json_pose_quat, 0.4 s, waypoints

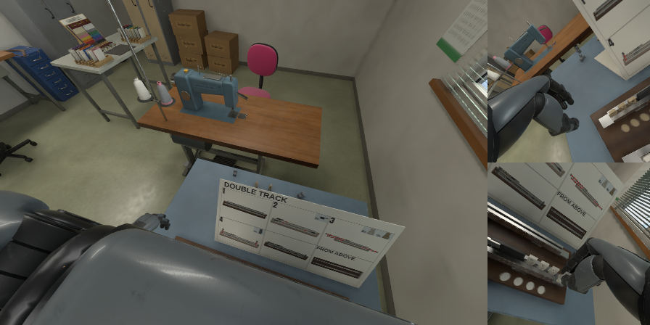R 55 -309 68, 5 -1 -100, 98 -18 5, 1, tips 17 36 123, 24 52 125, 6 54 124, -14 42 56. L 165 344 128, -1 0 -100, -100 1 1, 29, tips 17 -24 124, 26 -70 125, 6 -70 125, -13 -40 67. Base. Camera 120 21 745, 56 17 -81, 29 -96 0
{"right": {"position": [0.055, -0.309, 0.068], "rotation": [0.019, 0.767, 0.641, 0.019], "gripper": 0.001, "thumb": [0.017, 0.036, 0.123], "index": [0.024, 0.052, 0.125], "middle": [0.006, 0.054, 0.124], "ring": [-0.014, 0.042, 0.056]}, "left": {"position": [0.165, 0.344, 0.128], "rotation": [0.002, 0.703, -0.711, -0.001], "gripper": 0.029, "thumb": [0.017, -0.024, 0.124], "index": [0.026, -0.070, 0.125], "middle": [0.006, -0.070, 0.125], "ring": [-0.013, -0.040, 0.067]}, "base": [0.000, 0.000, 0.000]}

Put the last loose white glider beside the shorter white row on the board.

{"right": {"position": [0.055, -0.309, 0.066], "rotation": [0.018, 0.767, 0.641, 0.017], "gripper": 0.000, "thumb": [0.018, 0.047, 0.119], "index": [0.023, 0.045, 0.122], "middle": [0.006, 0.050, 0.122], "ring": [-0.013, 0.042, 0.056]}, "left": {"ring": [-0.013, -0.040, 0.066]}}
